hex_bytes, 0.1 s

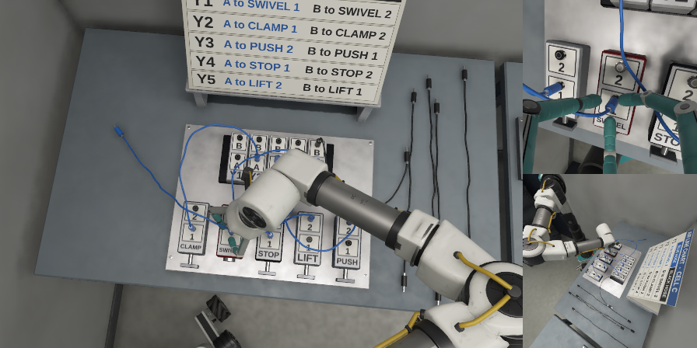R -72 1007 126, -27 96 -4, 87 22 -45, 24, tips 0 -18 199, 16 9 200, -16 9 199. Base. Camera 1083, -1 97 24, 100 1 0

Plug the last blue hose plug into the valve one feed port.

7EB7BE7547DD8187E4DC9800800800800800800800800800800800800
